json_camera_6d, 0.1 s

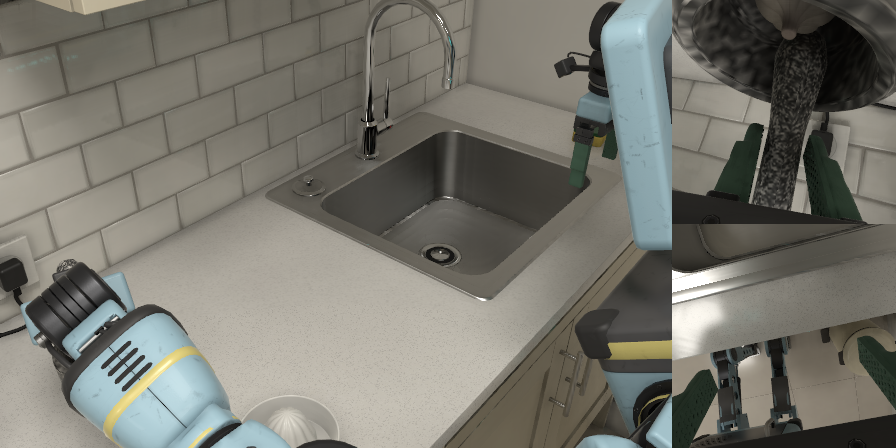R 400 -93 1067, 0 84 54, 66 -41 63, 110. L -321 103 867, -33 10 94, -89 31 -34, 33. Camera 686, -1 -84 -54
{"right": {"position": [0.400, -0.093, 1.067], "rotation": [-0.749, -0.356, 0.558, 0.662, -0.409, 0.628], "gripper": 0.110}, "left": {"position": [-0.321, 0.103, 0.867], "rotation": [0.320, 0.947, 0.016, -0.888, 0.305, -0.343], "gripper": 0.033}}

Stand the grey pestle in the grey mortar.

{"right": {"position": [0.400, -0.093, 1.067], "rotation": [-0.749, -0.356, 0.558, 0.662, -0.410, 0.628], "gripper": 0.110}, "left": {"position": [-0.322, 0.104, 0.868], "rotation": [0.318, 0.948, 0.014, -0.888, 0.304, -0.345], "gripper": 0.050}}
